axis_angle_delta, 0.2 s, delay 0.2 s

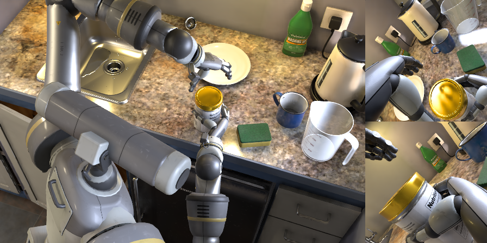R 605 213 75, -3 100 0, 100 3 1, 74, tips 13 -3 105, 18 86 105, 3 80 106, -11 81 103, -24 87 86. L 605 212 183, 0 0 -100, -100 0 0, 81, tips 13 19 98, 17 -98 98, 4 -99 100, -10 -99 96, -23 -95 80. Camera 137 -519 1137, 28 54 -80, 90 -44 2

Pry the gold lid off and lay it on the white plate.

right position: 0.0 0.0 0.0; rotation: -0.90 0.26 0.35 0.2; gripper: 5.9; thumb: 0.1 3.9 -0.2; index: 0.0 -2.1 0.4; middle: 0.0 -1.4 -0.1; ring: 0.1 -0.6 0.0; little: 0.0 0.2 -0.1
left position: 0.0 -0.2 -2.0; thumb: 0.0 -0.6 0.3; index: 0.0 0.3 0.2; middle: 0.0 0.1 0.1; ring: 0.0 0.2 0.1; little: 0.0 0.1 0.0
